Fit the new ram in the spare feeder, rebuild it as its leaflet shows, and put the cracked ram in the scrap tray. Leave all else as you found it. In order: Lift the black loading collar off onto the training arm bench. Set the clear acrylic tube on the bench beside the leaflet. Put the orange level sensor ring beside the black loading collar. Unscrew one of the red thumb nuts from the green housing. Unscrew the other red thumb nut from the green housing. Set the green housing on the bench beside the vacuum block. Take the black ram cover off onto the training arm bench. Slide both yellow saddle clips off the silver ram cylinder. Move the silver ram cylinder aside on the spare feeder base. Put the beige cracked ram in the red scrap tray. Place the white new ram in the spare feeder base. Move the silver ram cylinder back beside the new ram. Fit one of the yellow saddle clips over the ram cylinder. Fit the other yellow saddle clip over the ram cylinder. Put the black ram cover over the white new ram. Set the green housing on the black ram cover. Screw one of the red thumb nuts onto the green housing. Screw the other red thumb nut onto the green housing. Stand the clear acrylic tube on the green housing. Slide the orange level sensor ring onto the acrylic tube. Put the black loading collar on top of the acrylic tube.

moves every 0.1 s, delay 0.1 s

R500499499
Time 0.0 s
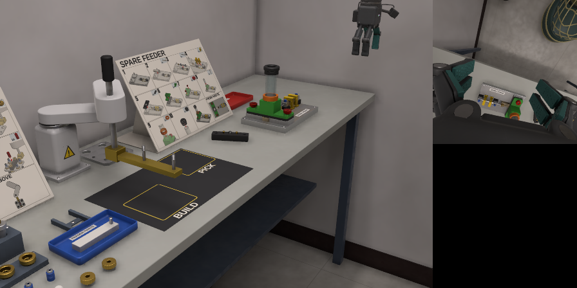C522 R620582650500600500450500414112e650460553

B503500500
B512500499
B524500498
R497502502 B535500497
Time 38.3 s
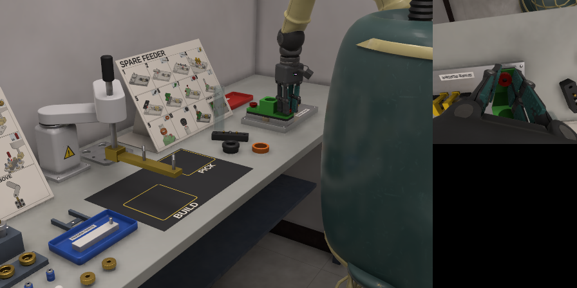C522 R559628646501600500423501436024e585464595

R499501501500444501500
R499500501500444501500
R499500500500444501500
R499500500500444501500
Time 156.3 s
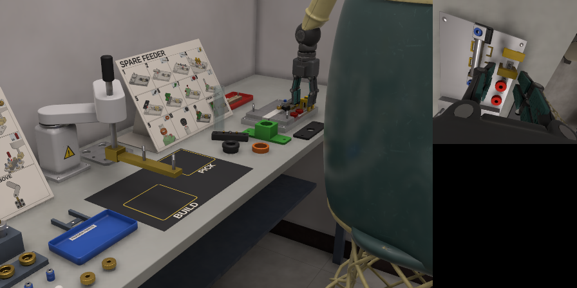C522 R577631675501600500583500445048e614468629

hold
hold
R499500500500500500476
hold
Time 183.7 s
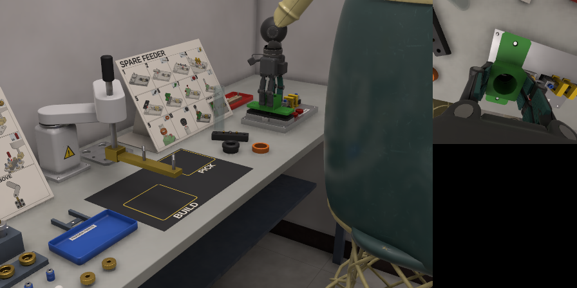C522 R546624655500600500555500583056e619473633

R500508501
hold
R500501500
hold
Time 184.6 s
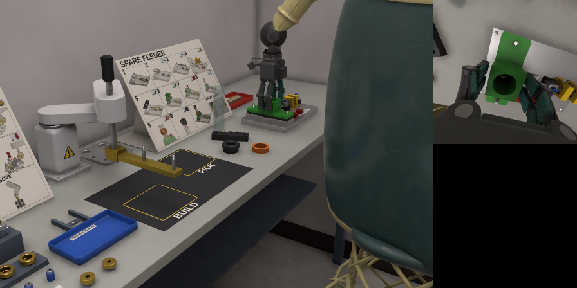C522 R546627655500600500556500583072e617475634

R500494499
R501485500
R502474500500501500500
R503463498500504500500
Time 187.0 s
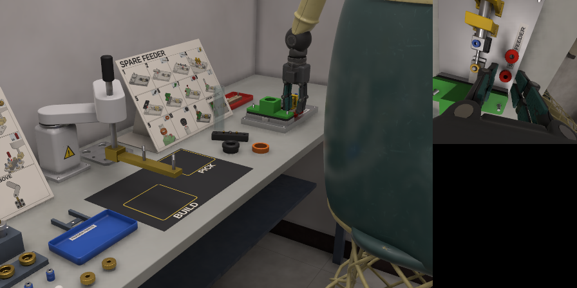C522 R567632660500600500583500445038e601465624

R500511500
hold
R500501499
hold
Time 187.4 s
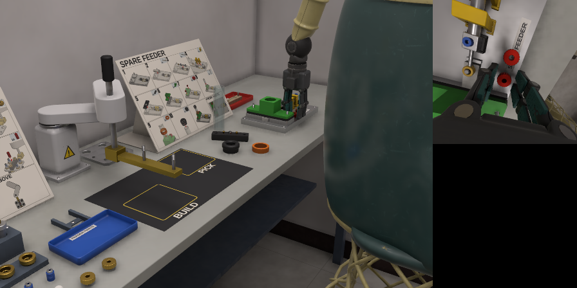C522 R567637660500600500583500445038e599468626

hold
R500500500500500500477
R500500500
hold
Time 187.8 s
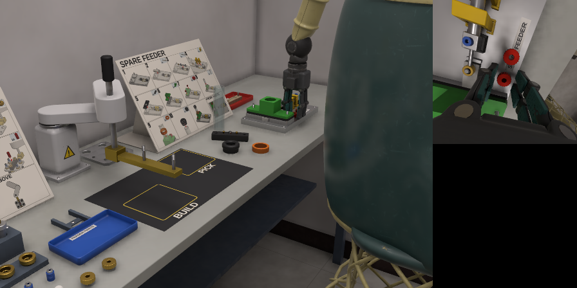C522 R567636660500600500583500445037e599468626

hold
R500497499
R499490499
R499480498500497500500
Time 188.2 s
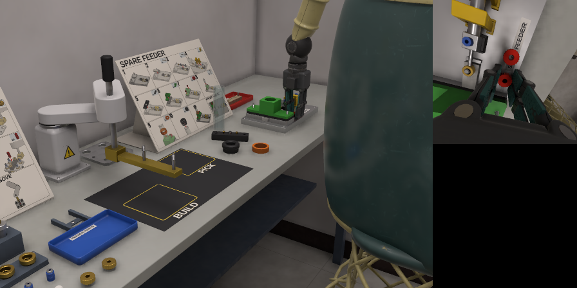C522 R567636660500600500583500445024e599467626

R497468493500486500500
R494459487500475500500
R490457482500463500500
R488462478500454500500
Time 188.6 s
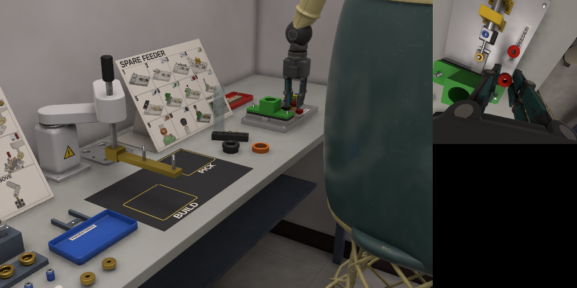C522 R566624657500600500593500462026e608459620

R487472478500450500500e535493492
R487485479500452499500e527502501
R490511485500466499500e507513513
R494532492499481500500e486519520
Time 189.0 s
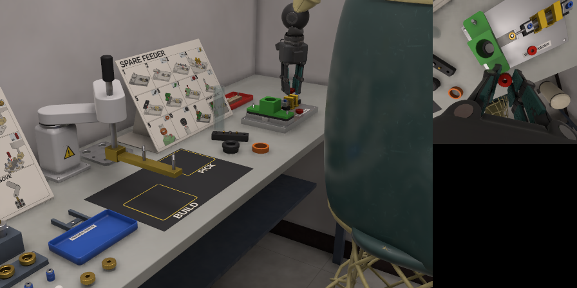C522 R561611648500600501595500532024e622455616

R497534497499492500500e480517518
R499523499
R500510499
hold
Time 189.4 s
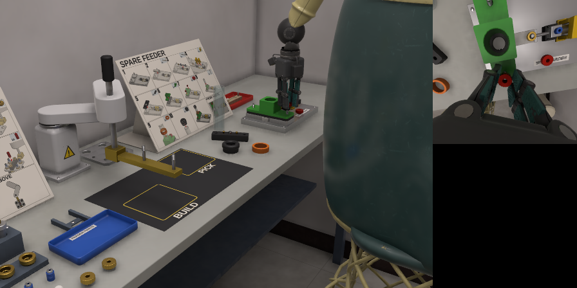C522 R559624646501600500588499548024e616462623

hold
hold
hold
hold
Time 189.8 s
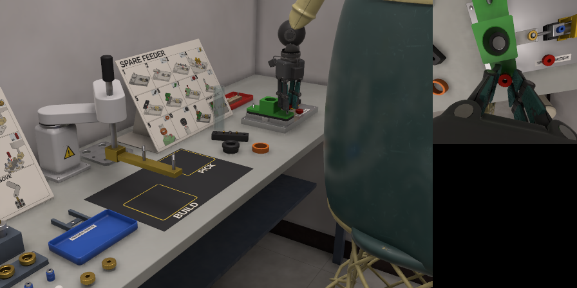C522 R559624646500600500588500548024e615462623

hold
R499502500
R499504500
R500506500
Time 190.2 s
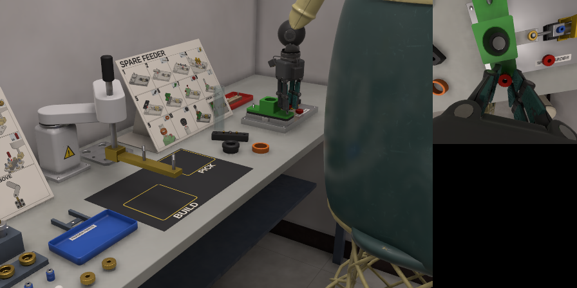C522 R559624646500600500588500548024e614462624

R500506500
hold
hold
hold
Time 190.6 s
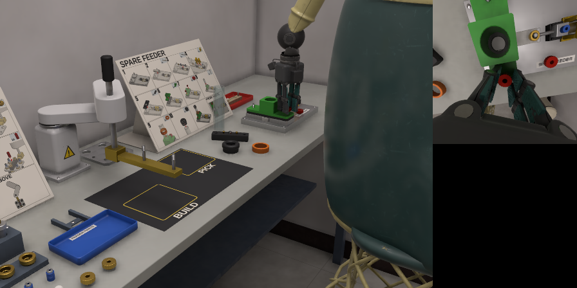C522 R559627646500600500588500548024e613464625

hold
hold
R500499499
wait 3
R500503500
R500505500500504500500
R500503500500523500500
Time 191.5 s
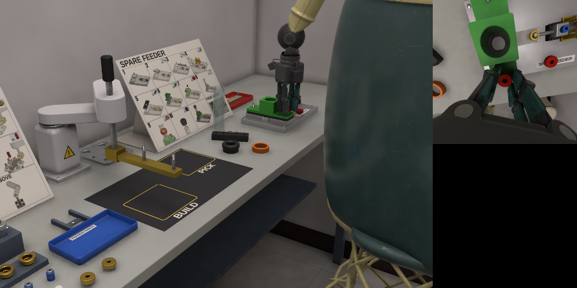C522 R559627646500600500588500548024e612464625

R500501500500544500500
R500501500501554500500
R500501500501556499500
R500501500500556499500
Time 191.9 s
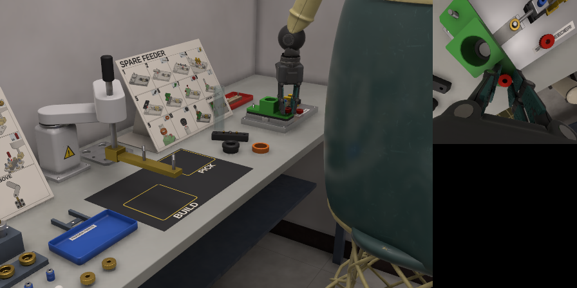C522 R559628646500600500600500495024e602461621

R501501500500556500500
R501501500500556499500
R501501500500556499500
R500501500500556499500
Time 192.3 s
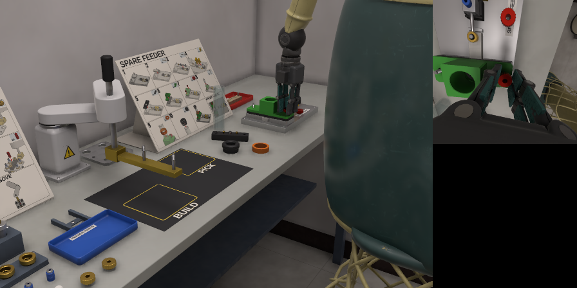C522 R559628646500600500563500423024e590458615

R500501500500556499500e467499486
R500501500500556499500
R500500500500556499500
R500500500500556499500
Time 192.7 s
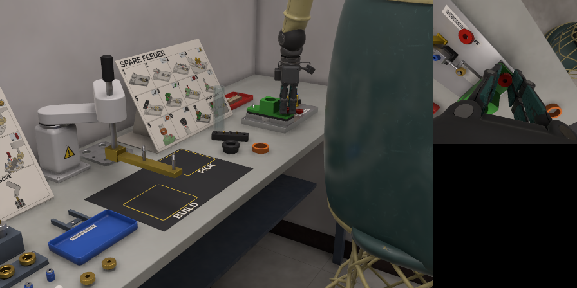C522 R559628646500600500485500401024e578457609

R501500500500555499500
R501500500499555500500
R501500500499555500500e469505485
R501500500500556499500
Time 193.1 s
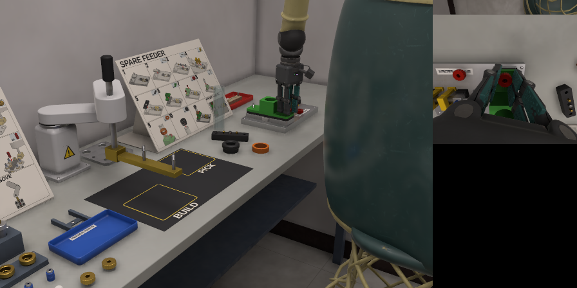C522 R559628646500600500417500445024e568458604

R500500500500556499500
R500500500500555499500
R500500500500555499500
R500500500500555499500
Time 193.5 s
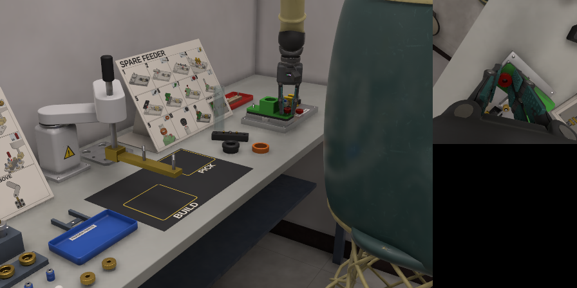C522 R559628646499600500403499525024e553461596

R500500500500555499500
R500500500500555499500
R501500500500555499500
R501500500500555499500e462525478
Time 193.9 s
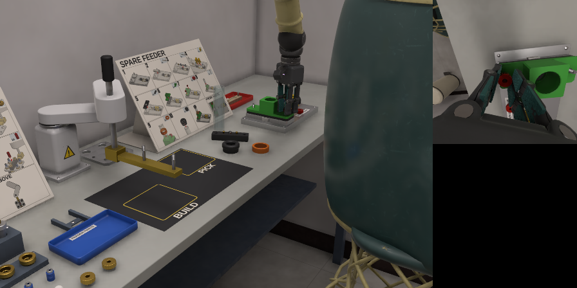C522 R559628646499600500454500589024e537468587

R500500500500552499500
R500501500500532499500
R500501500500511500514
R500501500500501500507
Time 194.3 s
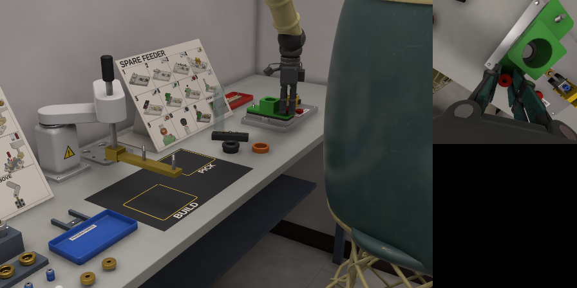C522 R559628646500600500521500598024e525476580

hold
R500500500
R500499499500496500500
R501499499500477500500e508494505
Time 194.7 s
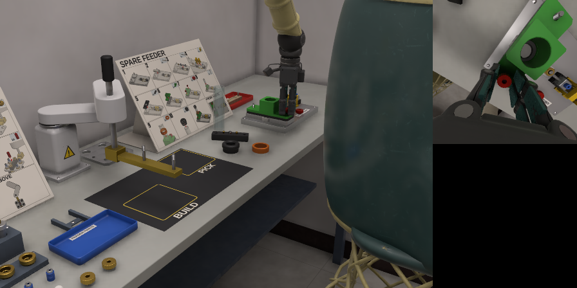C522 R559628646499600500522500598031e525476580

R501500500500456500500
R500500500500447500500
R500500500500445500500
R500499499500444500500
